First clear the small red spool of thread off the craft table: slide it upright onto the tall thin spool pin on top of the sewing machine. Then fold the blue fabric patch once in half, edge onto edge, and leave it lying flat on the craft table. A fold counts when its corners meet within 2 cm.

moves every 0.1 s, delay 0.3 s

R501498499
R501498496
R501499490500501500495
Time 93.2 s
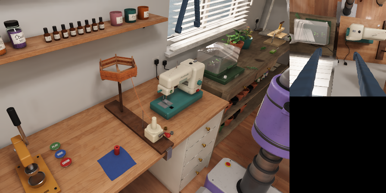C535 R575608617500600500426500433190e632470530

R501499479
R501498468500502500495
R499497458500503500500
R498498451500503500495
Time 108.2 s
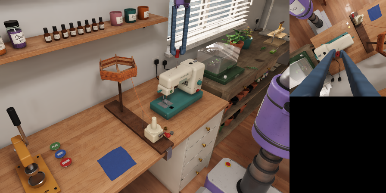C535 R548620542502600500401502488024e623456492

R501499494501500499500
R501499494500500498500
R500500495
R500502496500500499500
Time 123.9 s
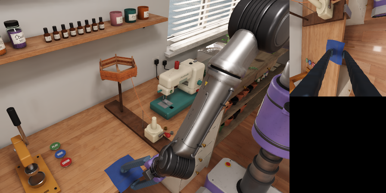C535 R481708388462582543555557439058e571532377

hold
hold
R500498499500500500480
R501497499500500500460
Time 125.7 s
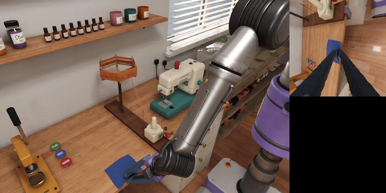C535 R481706388462583542555556439001e572530378

R493487509486500488500
R491491510486500488500
R490495511486500489500
R488497513487500490500
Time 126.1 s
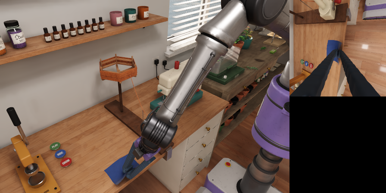C535 R479700390474593527562538431001e568519393

R487499514488500490500
R488502514489500490500
R488504514489500491500
R488506514489500492500
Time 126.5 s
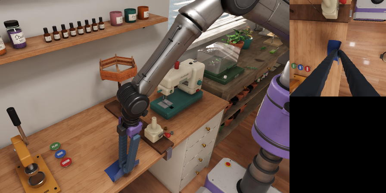C535 R475698395489599509566514426001e560519411

R488508513490500493500
R490510513491500494500
R491511512491500494500
R492510509493500495500
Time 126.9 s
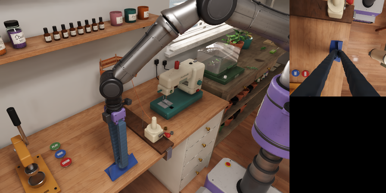C535 R469700402504600493566492426001e551530426

R494508507495500497500
R498502503497500499500
hold
hold
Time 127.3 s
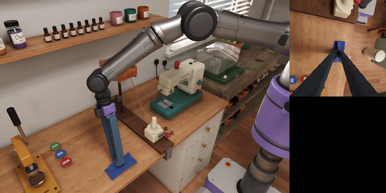C535 R465705407513597481565477428001e544548437

hold
hold
R500499500
hold
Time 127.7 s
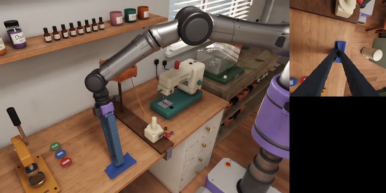C535 R464706408515596478565474428001e543551439

R501499500500500500510
R501498499500500500506
R502498498500500500509
R502497498
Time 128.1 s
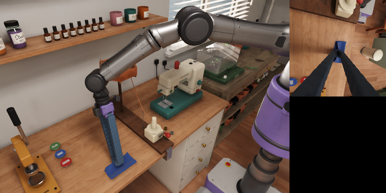C535 R464706408514597478565474428001e543551439

R502497499500500500515
R499496502
R495494506500500500506
R492491509
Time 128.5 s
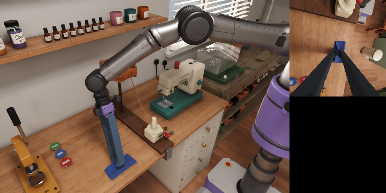C535 R465706407514597478565474428016e543550439

R492489510500500500509
R494484508
R496477505500501500516
R498465502
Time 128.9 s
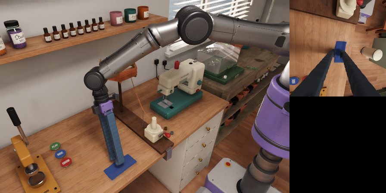C535 R463703410514597478565474428027e543551441

R500456500500500500514
R501454500
R502460500501500500505
R500470499
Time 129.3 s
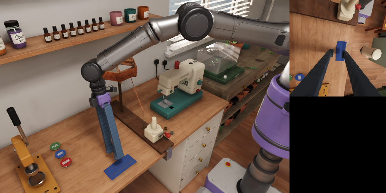C535 R461694412514596478564474428052e544546442

R501481499500499499500
R501492500
hold
hold
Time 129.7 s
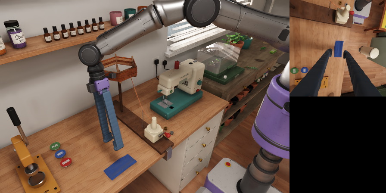C535 R461677412513597479564475427070e547535442

hold
hold
hold
hold
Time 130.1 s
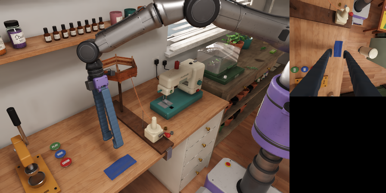C535 R461675412514597478565474428070e547536442

hold
hold
hold
hold
hold
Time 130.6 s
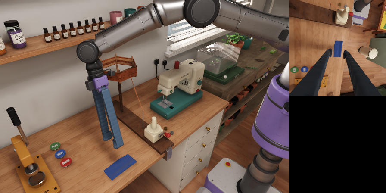C535 R461675412514597478565474428070e547536442

hold
hold
hold
hold
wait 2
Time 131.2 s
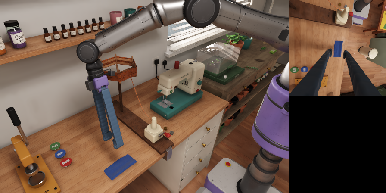C535 R461675412514597478565474428070e547536442

hold
hold
hold
hold
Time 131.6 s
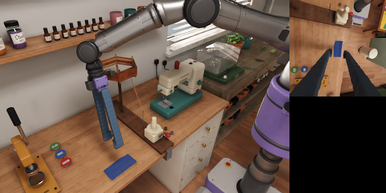C535 R461675412514597478565474428070e547536442

done
